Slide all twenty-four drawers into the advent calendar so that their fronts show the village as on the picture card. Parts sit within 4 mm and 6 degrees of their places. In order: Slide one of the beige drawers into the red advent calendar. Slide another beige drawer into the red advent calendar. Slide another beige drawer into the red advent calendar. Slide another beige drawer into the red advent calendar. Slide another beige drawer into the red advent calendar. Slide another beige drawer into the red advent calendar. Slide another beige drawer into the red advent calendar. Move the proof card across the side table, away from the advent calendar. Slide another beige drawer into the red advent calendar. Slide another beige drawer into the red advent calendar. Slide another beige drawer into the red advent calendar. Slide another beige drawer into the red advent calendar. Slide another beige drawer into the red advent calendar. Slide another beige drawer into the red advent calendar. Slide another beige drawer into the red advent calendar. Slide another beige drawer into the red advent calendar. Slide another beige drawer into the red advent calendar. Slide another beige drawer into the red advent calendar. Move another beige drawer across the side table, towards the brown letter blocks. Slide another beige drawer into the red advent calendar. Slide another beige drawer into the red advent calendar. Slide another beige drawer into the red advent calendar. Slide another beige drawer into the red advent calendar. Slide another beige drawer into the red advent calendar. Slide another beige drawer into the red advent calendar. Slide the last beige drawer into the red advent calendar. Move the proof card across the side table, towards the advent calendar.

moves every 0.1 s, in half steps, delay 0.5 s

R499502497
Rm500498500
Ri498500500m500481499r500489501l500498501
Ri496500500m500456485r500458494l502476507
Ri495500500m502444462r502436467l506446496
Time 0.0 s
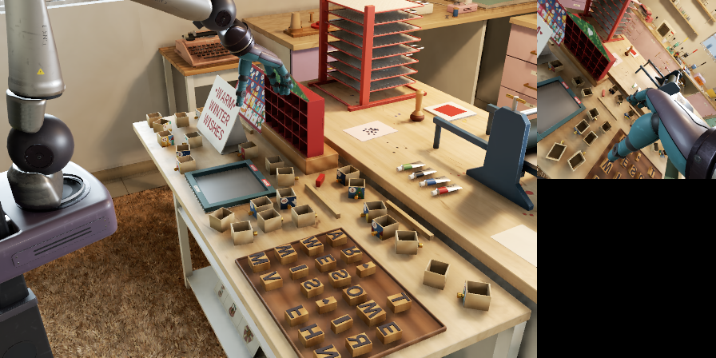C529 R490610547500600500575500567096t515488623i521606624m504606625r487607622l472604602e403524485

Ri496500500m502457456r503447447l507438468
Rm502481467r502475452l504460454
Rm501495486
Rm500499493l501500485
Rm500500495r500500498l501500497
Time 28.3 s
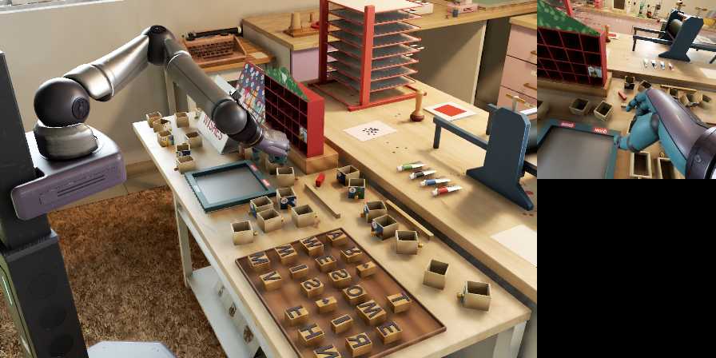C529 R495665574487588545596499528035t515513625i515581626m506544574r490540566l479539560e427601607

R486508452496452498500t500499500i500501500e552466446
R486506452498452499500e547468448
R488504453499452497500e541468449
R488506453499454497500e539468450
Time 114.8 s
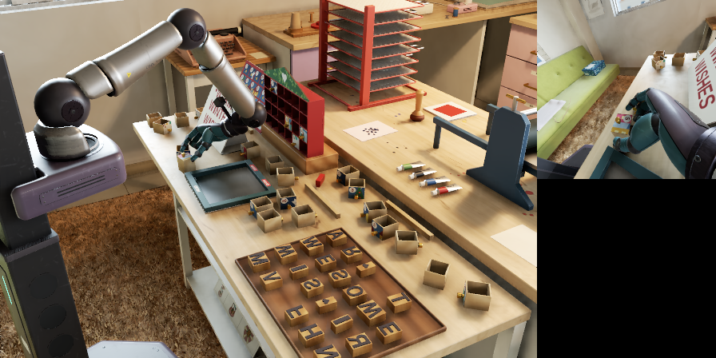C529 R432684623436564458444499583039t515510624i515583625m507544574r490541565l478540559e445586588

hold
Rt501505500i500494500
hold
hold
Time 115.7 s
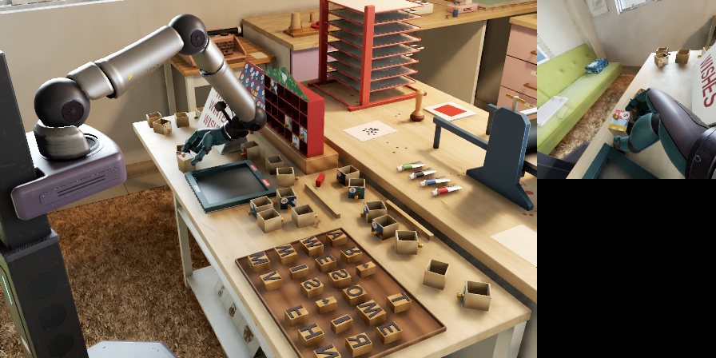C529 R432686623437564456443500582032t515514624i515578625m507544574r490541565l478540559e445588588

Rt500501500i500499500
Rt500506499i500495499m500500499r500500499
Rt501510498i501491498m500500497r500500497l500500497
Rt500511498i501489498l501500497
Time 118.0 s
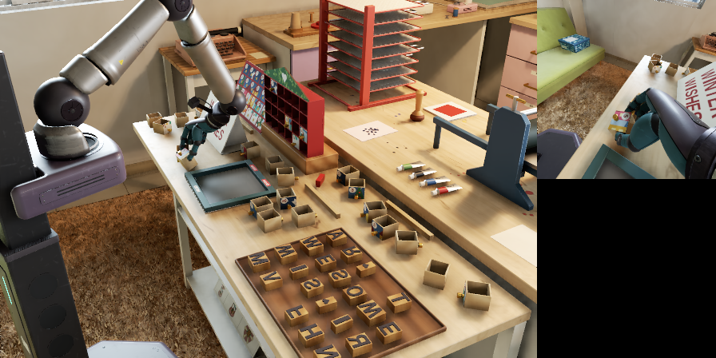C529 R430682622465591479448499585025t515518624i515572625m507545563r490542556l478542551e438562579

R488502492522506462500
R491502491516504468500
R493504492514502473500
R490504493512502477500e511494461
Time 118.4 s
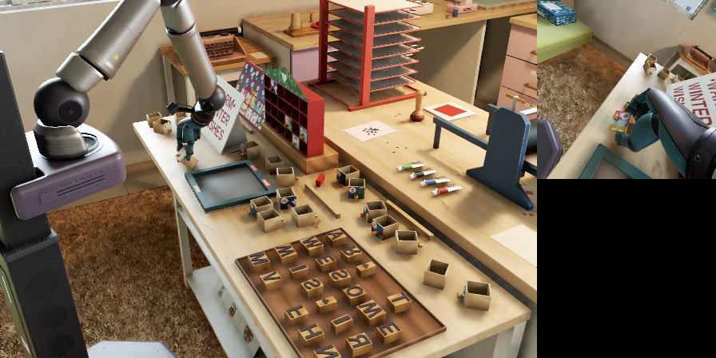C529 R429682622489599494450499587025t515518624i515572625m507545563r490542556l478542551e437554571

R485510490514502476500
R484512492517502471500
R485512495519504463500
R494510495520506461500
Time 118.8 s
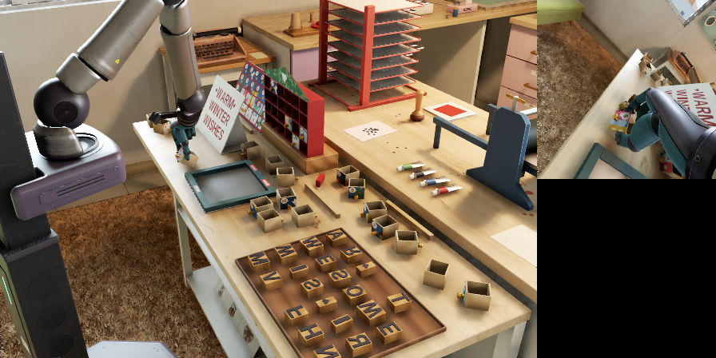C529 R429682622509599505453499588025t515518624i515572625m507545563r490542556l478542551e443553559

R496510491520506461500
R497510492518504464500
R495512493515504467500
R494512495513504471500
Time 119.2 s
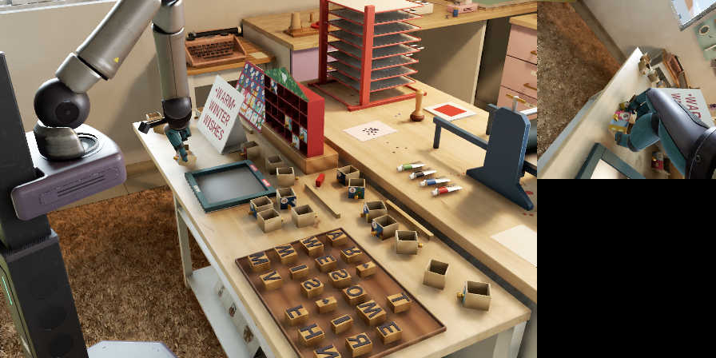C529 R426683621524596514454499589025t515519624i515572625m507545563r490542556l478542551e435550569

R494514495510502476500
R496514495511502479500
R498514495509502482500
R498512495507502486500
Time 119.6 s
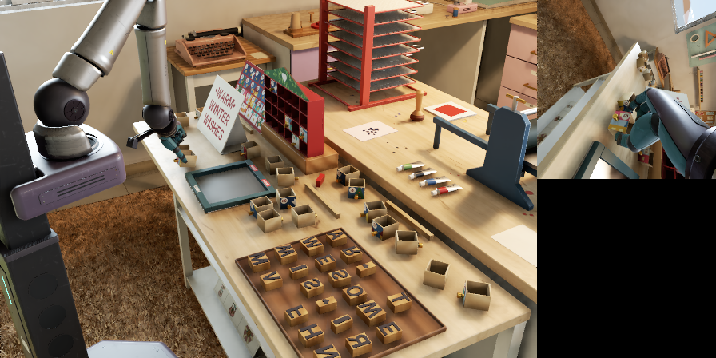C529 R426684620543587522456499590025t515519624i515572625m507545563r490542556l478542551e425553582

R499510497505500489500
hold
hold
hold
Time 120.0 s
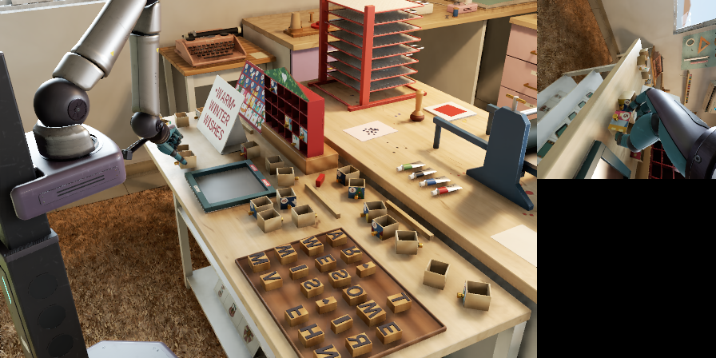C529 R426686620555579526457500590025t515519624i515572625m507545563r490542556l478542551e422559590

R499502497
hold
R499500497
R499490497
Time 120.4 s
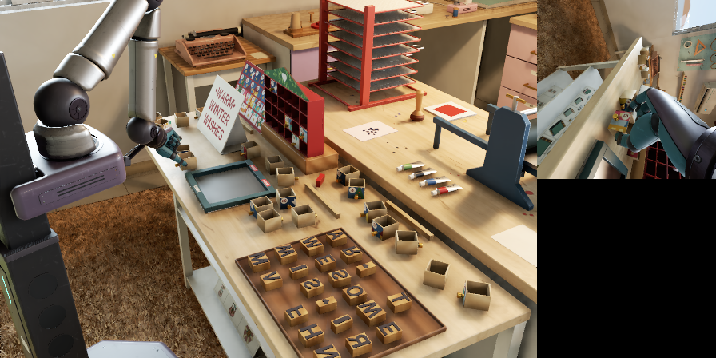C529 R426687620558576528457500590025t515519624i515572625m507545563r490542556l478542551e422562593

R502476496
R505460498
R513450502
R530448511
R551454519
R571462527
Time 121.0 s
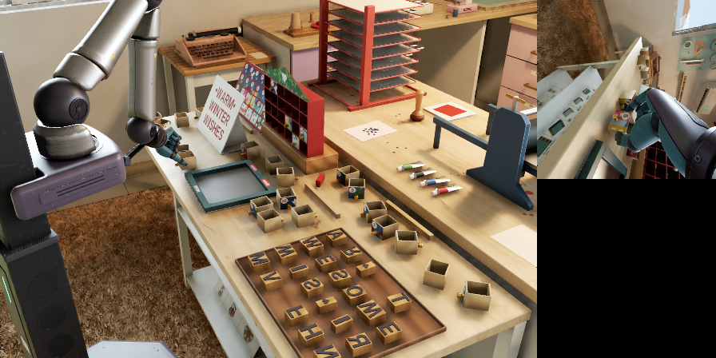C529 R426685620558576528457500590025t515519624i515572625m507545563r490542556l478542551e421560592

R586470530
R595476535
R600480537
R597482538501500498500
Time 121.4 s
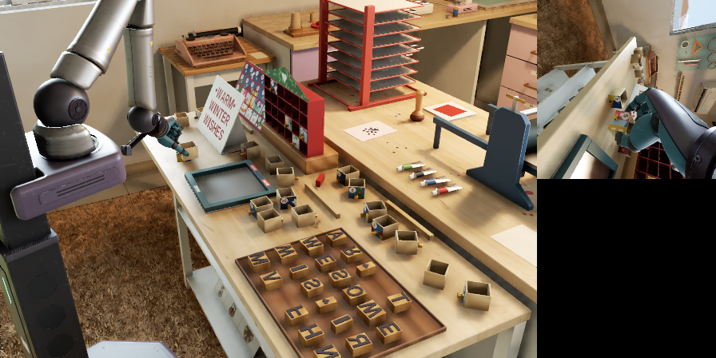C529 R430677622558576528457499590025t515519624i515572625m507545563r490542556l478542551e419550584

R595484537
R595484537501498498500
R597484538
R595484539
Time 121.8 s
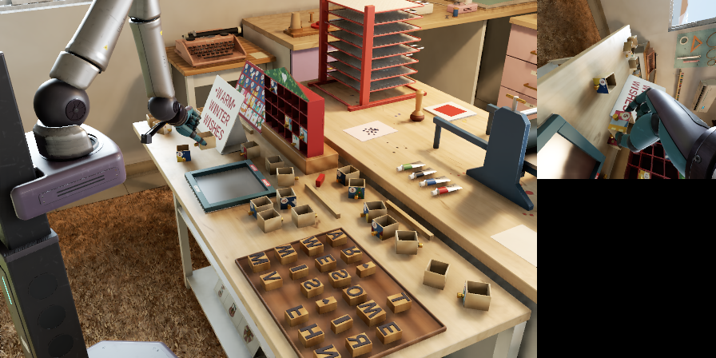C529 R445672628558576528457500590025t515519624i515572625m507545563r490542556l478542551e422546577

R591484537
R583486535
R576488532
R569492528501500498500
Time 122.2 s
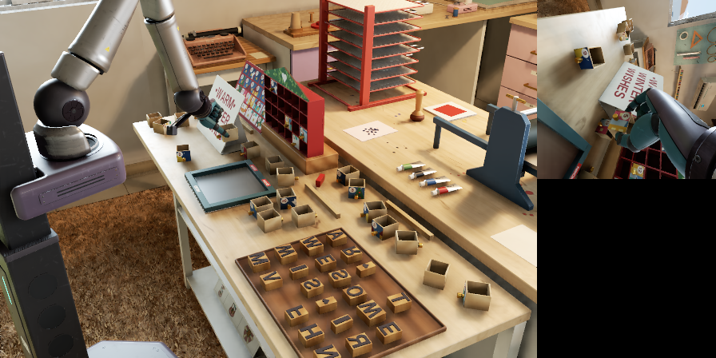C529 R462669634559576529456500590025t515519624i515572625m507545563r490542556l478542551e428547573

R563496525e529512479
R556498522
R548500520
R539502515
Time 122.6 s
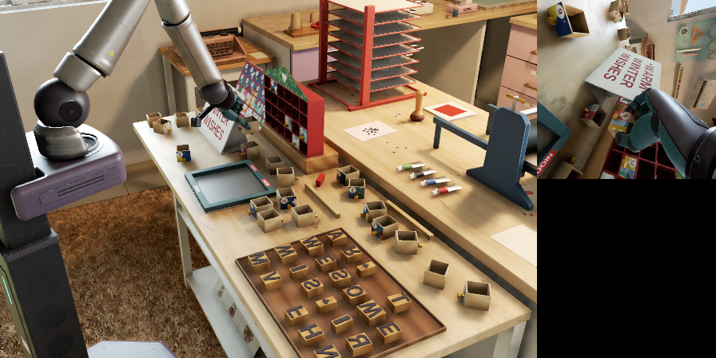C529 R477667641559576529456500590025t515519624i515572625m507545563r490542556l478542551e434551570

R529502513
R519502507
R508502502
hold
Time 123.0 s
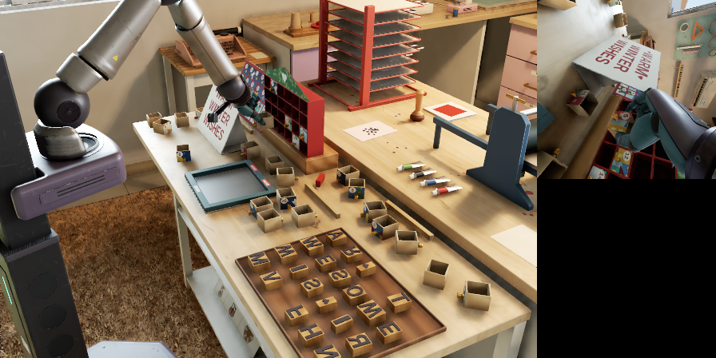C529 R487666645559575529456500590025t515519624i515572625m507545563r490542556l478542551e440554568

hold
hold
hold
R496502498
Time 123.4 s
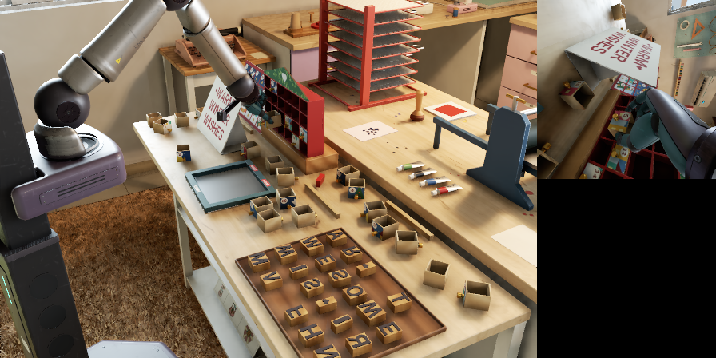C529 R491666647559575529456500590025t515519624i515572625m507545563r490542556l478542551e442557567

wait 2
R499502502500502500500
R501500503499504502500
R504502505
R507502504
R510502503
R511502501
R513502502
